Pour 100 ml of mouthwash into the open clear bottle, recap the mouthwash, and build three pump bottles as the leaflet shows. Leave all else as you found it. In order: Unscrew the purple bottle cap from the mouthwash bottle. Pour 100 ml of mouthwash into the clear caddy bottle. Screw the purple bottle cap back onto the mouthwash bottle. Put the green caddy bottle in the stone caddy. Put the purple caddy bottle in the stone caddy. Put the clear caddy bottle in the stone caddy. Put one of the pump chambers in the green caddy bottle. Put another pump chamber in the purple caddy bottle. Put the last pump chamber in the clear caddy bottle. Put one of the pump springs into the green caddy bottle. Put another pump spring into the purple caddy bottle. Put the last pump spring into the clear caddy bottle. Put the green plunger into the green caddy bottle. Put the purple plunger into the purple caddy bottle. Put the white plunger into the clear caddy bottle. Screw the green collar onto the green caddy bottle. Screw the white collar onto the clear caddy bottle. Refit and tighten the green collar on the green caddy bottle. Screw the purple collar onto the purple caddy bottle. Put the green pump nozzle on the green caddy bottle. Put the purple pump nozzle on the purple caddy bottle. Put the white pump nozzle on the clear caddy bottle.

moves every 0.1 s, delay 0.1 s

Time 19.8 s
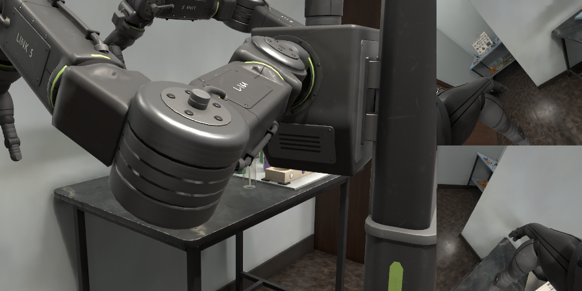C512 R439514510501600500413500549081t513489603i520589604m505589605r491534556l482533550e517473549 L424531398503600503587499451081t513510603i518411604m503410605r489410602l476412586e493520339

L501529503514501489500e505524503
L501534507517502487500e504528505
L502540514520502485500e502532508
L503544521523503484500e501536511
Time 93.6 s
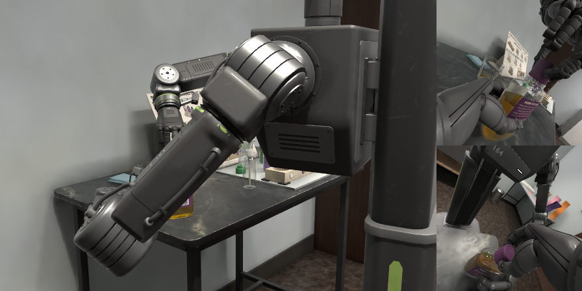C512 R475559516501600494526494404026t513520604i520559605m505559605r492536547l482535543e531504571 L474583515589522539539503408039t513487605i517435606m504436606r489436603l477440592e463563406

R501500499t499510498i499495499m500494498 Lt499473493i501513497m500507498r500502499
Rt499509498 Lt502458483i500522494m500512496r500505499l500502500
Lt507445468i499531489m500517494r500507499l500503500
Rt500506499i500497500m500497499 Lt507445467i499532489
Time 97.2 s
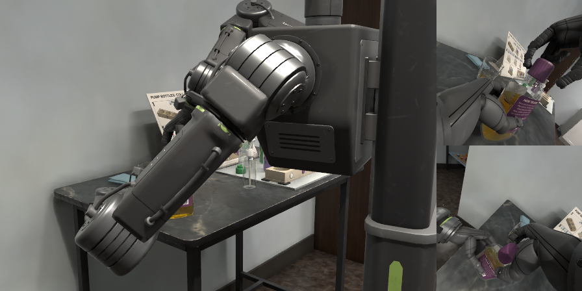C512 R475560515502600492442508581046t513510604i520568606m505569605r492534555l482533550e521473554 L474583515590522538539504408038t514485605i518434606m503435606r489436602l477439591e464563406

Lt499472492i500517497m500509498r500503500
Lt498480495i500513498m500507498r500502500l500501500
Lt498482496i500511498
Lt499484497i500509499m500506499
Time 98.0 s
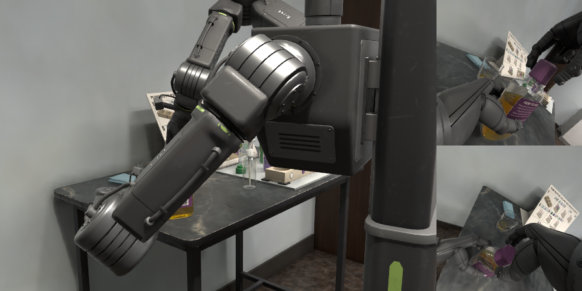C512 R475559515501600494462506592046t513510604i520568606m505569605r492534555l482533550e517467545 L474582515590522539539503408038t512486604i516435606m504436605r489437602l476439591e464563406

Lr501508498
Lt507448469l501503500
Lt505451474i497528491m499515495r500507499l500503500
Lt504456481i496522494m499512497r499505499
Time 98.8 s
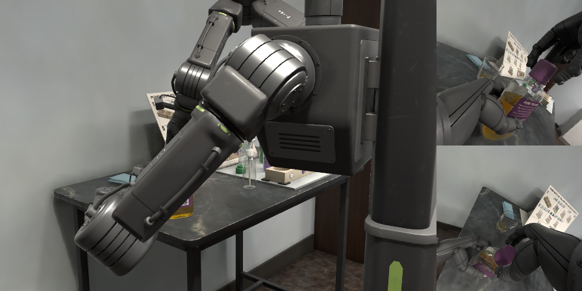C512 R475559515501600495462505592041t513512604i520566605m505567605r492534555l482533550e517467544 L474583515590522538539503408039t512487605i517435606m504436606r490436602l477439592e464563406

Rt500504500i500496500m500495500 Lt500489498i500506499
Rt500504500i500496500m500496500 Lt501481496i500509499m500505499
R501500498i500496500m500501500 Lt503465489i500517496m500509497r500503499
R501500499501498500500t499503500 Lt506450476i499527492m500515495r500506499l500502500
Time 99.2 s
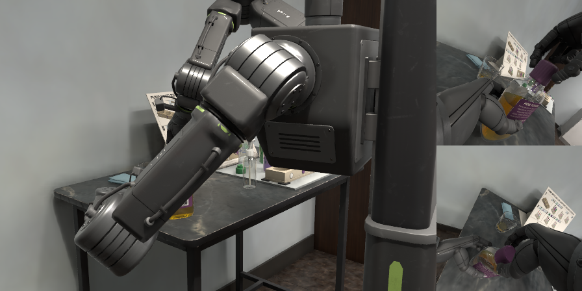C512 R475559514500600497462503593031t513517604i520561605m505562605r492534555l482533550e516467543 L474583515590522538539503408039t512487605i518436606m504436605r489436602l477439592e464563406

R501500499500487501500t500504499i500499500m500497499 Lt508445467i499531489m500517494r500507499l500503500
R501500499500473501500t502521494i499490498m499487496r500500499l500500499
R501499500500455501500t504538483i498480494m499478492r500500497l500500498e524496522 Li502531489m501517494r501507499
R501499500500442501500t506546471i497473489m499473486e535504538 Lt508448471i504529490m501516495
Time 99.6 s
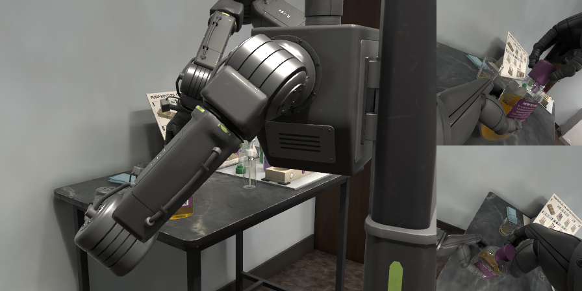C512 R475559514500600497441502581026t514522603i520560605m505561605r492534554l482533549e519466546 L474582515589522539539504408037t511486605i513436605m503436605r489437602l476439592e464563406

R502499499500434502500t505542474i497475490m500475488l501500498e546524558 Lt507453477i504526492m501514496r501506499
R503499499500430502500t504539478i499476491m500476489r500500498l501501498e556545569 Lt505460484i502522495m501512497r501505499l500502500
R503499500500429503500t501533485i503480494m503481493r500500498e560554566 Lt502467489i499517496m500510498r500504499
R502499502500430503500t496523491i502485496m507485495r499500498l500500498e556548551 Lt501475494i499512498m500507499r500502500l499501500
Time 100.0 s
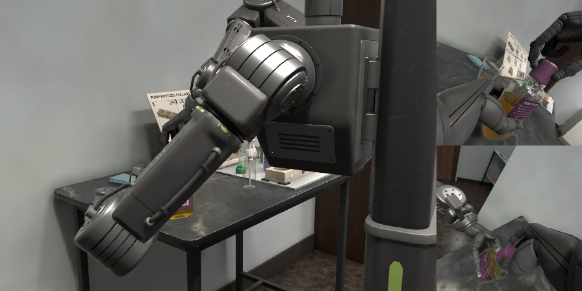C512 R475559514502600497402502519022t517524603i520558605m499558604r492534551l483534546e534476565 L474583515589522539539503408038t513487605i518436605m504436605r490437602l476439592e464563406

R501499502500436503500t494516495i499491498m506488497r499500498l500500498e543535533 Lt500482497i500508499m500505499r500501500
R501500501499443503500t493508498i499495499m503492498r500500498 Lt501485497i500506499m500504499
R499500500499449503500t495503499i499500500m502495499r500501498l500500498e513507507 Lt501485498
R498499500499451503500t499500500i499502500m501497499r500501498e506518508 Lt502475494i500511498m500506498l500501500
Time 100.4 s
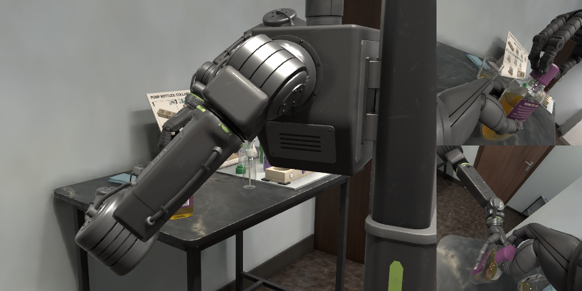C512 R476559514502600499412501453026t511520604i521557605m505560605r492534549l482534544e545483573 L474583515589523539539503408040t512488605i518435605m504436606r490436602l476439592e464563406

R498499500499452503500t501499500i499503500m500498499r500501501l500500501 Lt504460485i500520495m500511497r500504499l500502500
R499499500498450502500t501503500i500501500m500497499r500500503l500500503 Lt507446470i499530490m500516495r500507499l500503500
R500500499498443501500t501511498i500496500m500496499 Lt508445467i499532489m500518494
R501499498498436501500t501521494i499491498m500492498l500500501 Li500532488r500508498
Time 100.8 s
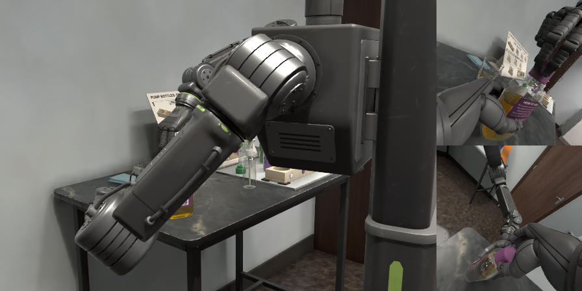C512 R475559515500600500449500414028t514518604i520559605m505559605r492535551l482534546e544493575 L474582515589523539539503408037t513485604i516435605m503436605r489437602l476439592e464563406

R501499497498431501500t502532488i498486496m500486495r500500499l500500499e461531489 Lt507447468l501504500
R501499497497433501500r500500498 Lt506451474i498528491m501516495r501507499l501503500
R501498497497452500500t500525491i499490497m500487495l500501498 Lt504457480i499524493m501513496r500505499
R501499497498473500500t499521493i499492498m500489496r500501498 Lt503464487i500519496m500510498r500504499l500502500
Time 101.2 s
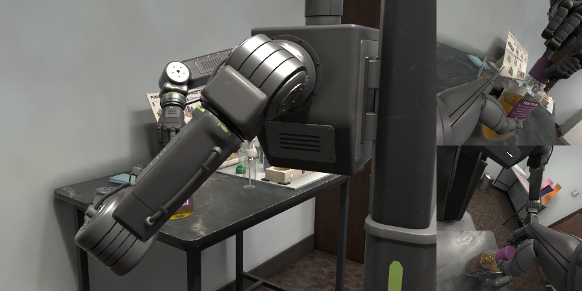C512 R475559515499600498516499401025t515521604i520557605m505559605r492535549l482534545e533502572 L474582515589522539539504408038t513486605i517436605m504436605r489437602l476440592e464563406

Rt498516496i499495499m500491498l500501498 Lt501471492i501514497m500508498r500503499l500501500
R501499498t497511497i499497499m500493498r500501498 Lt500480496i500509499m500505499r500501500
Rt497508498i500498500m500495499 Lt500484497i500507499m500504499l500501500
Rt497505499i500499500m500496499 Lt500486498i500506499r500501500l500501500
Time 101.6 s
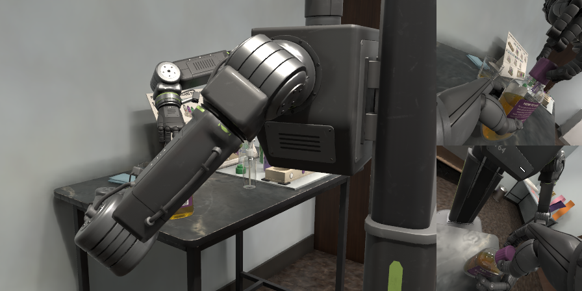C512 R475559514499600498526498403026t514520604i520557605m506560606r492536547l481535543e531502571 L474582515589522539539504408039t512488605i518436605m504436605r489436602l476439592e464563406

Rt499503500m500498500 Lt501478496i499509499m500505499
Rt500501500i499500500m500499500r500500501 Lt503463487i499518496m500509497r500504499
Rt501500500i500501500m500501500 Lt507448473i499527491m500515495r501506499l500502500
Rt500500499i500502500m500502500 Lt508444467i499531489m500517495r501507499
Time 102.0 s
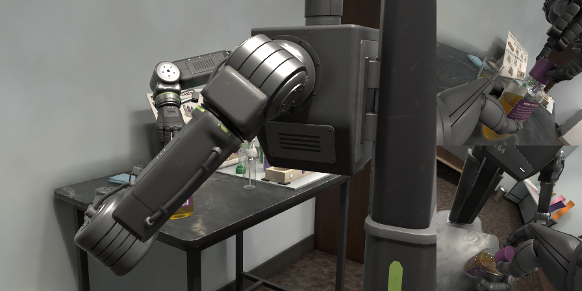C512 R475558514499600498526498403029t515518605i520558605m506560606r492536548l481535543e531502571 L474582515589522539539503408038t512486605i517436605m504436605r489437602l476439592e464563406

Rt500499500i500503500m500503500 Ll500503500
Rt499499500i500504500m500504500 Lt508446467m501517494
Rt498493500i500509500m500508500r500498502l500500501 Lt507450473i503529491m501516495
Rt497493499m500506499r500499504l501498504 Lt505456480i503525493m501514496r500506499
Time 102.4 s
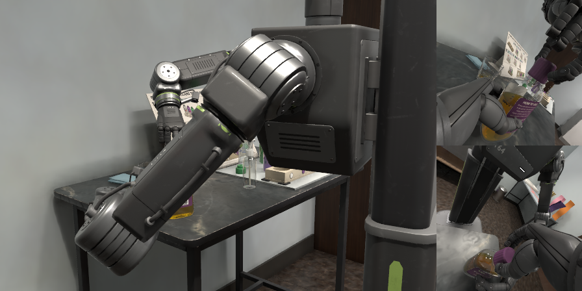C512 R475558514499600497526498403039t515513605i520563605m506565606r492535548l481535543e531502571 L474582515589522539539504408037t513485605i514435605m503436605r489437602l476440592e464563406

Rt497494499l500499503 Lt503463486i503521495m501511497r500505499
Rt497498500r500500502l501498503 Lt500471491i502516497m501509498r500503499l501502500
R501500499500504500500t499501500r500500502l501499503 Lt498478495i501512499m500507499r500502500l501501500
R501500499500510499500 Lt498482496i501510499m500505499
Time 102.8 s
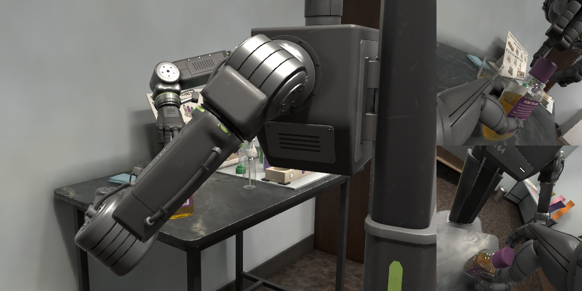C512 R475559514499600497525498403048t512508604i520568605m506569605r492535552l482533547e531503571 L474583515590522538539503408039t513487605i517435606m504436606r489437602l476440592e464563406

R501500500500525499500t501502500r500500502e517495508 Lt498485497i501508499r500501500l500500499
R501499500500543499500l500500501 Lt499481496i500509498
R501499500500558499500r500500502l500500501e538480514 Lt501469492i500515497m500508498r500503499
R502499500499566499500 Lt504454480i499524493m500513496r501506499l500502500
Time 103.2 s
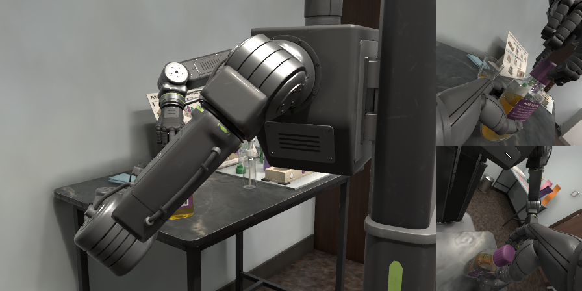C512 R475559514500600499486499401046t513509604i520568605m506569605r492534554l482533549e538500574 L474583515590522538539503408039t512487605i518436606m503436606r489436602l477439591e464563406

R501498499499566500500r500499501e527459502 Lt507445468i499531489m500517494r501507498l500503501
R501497498498560500500 Lt508445467m501518494
R502497497498555500500e510472496 Li499532488r500508498
R503498497498555499500e506497501 Lt507448470i500530489m501517494r500507499
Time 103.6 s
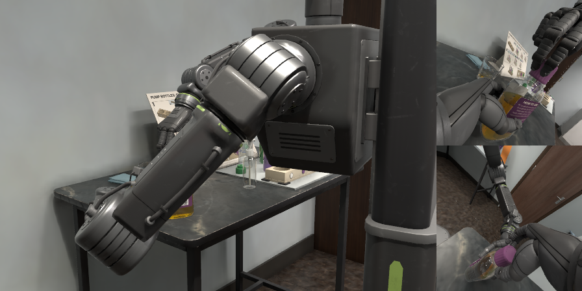C512 R475559515501600499426500433046t513510604i520568605m506569605r492534555l482533550e545487574 L474583515590522538539503408037t513486605i519436606m504436606r489437602l476439592e464563406

R502498497499559500500 Lt505453476i498526491m500515495r500506499
R499497499499565501500 Lt503458483i494520495m499512497r500504499l499502500
R497497499500569502500e466509490 Lt502466488i496517496m499509497
R497497498500571502500e451491478 Lt501475493i498513498m500507498r500502500
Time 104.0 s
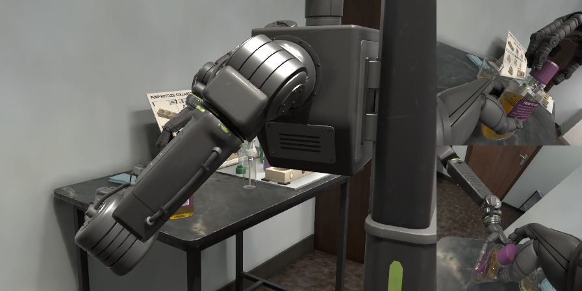C512 R476559515502600498400502494046t513510604i520568605m506569605r492534555l482533550e542491574 L474583515590523538539503408038t512486605i518435606m503436606r489436602l476439592e463563406

R498497498500571501500e440468460 Lt500484497i500509499m500505499r501501500l501501500
R499497499501556501500e449463459 Lt499488498i500507499
R500498500502535501500 Lt500484497i500509499
Lt502471492i499515497m501508498r500503500l500499500
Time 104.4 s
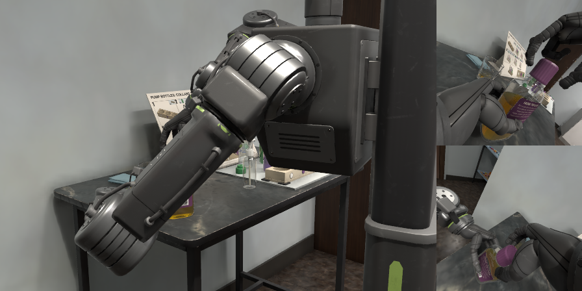C512 R475559514499600496417501555046t513510604i520568605m506569605r492534555l482533550e527482564 L474583515590522538539503408040t512487604i518435606m503436606r490436602l477438592e464563406

Lt505456482i499523494m501513496r500505499l500500499
Lt508445468i499532489m501518494r500507499l500502500
Li499532488r500508498
Ll500503500
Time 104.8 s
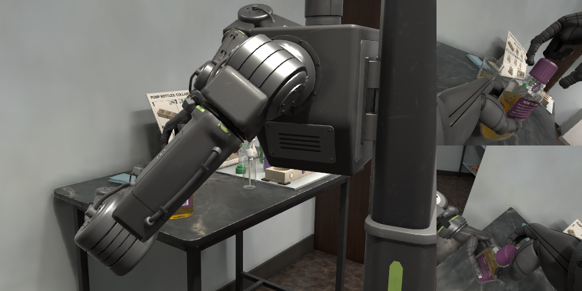C512 R475559514499600497420501559046t513510604i520568605m506569605r492534555l482533550e526481562 L474583515590522538539503408037t513485604i518435606m504435606r489436602l476438592e463563406

R500499500t500504500i500496500m500496500 Lt506450472i499530489m500517494r501507499
R500499502t500510500i500490500m500491500e501495499 Lt505454478i500527492m500515495r501506499l501502500
R500499503t500512500i500488500m500488500e502493498 Lt503461484i500522494m500513496r501505499l501502500
Rt500502500i500501500m499500500 Lt502469490i501518496m500510497r500504499
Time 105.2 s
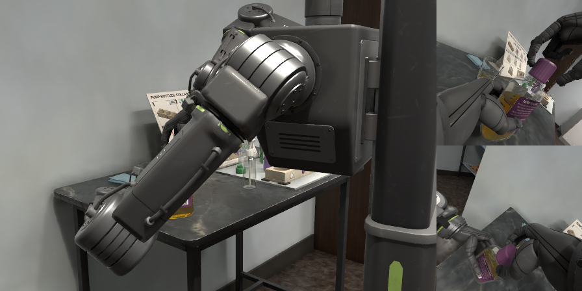C512 R475558515499600498420501559031t513517604i520560605m506562605r492534555l482533550e526480562 L474583515590522538539503408038t513485604i517435606m503435606r489436602l477438592e464563406

R501500501t500502499i500502499m499501499r500500499l500500499 Lt500477494i500513498m500508498r500502500l500500499
Rt501506498i499501499m500499498r500500497l500500498 Lt500483497i500510499m500506499r500501500
R501500500500496500500t501514497i499492499m500492498 Lt499485498i500508499m501505499
R501499500500485500500l501500498 Lt500481496i500511498m501506498l500501500
